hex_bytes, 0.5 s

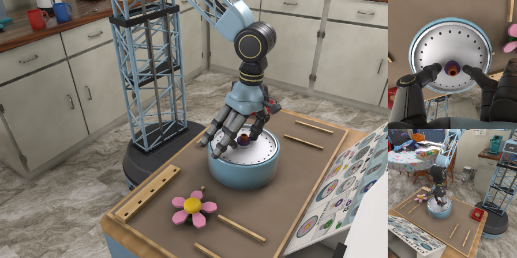R 119 549 726, -6 100 -4, -83 -7 -55, 49, tips 0 -37 176, 30 123 159, 0 34 178, -30 121 160. Camera 666, -2 58 82, 100 4 0

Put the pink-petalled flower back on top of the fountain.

80282B6728008008009EE8007D78018008037F4800838801800807809
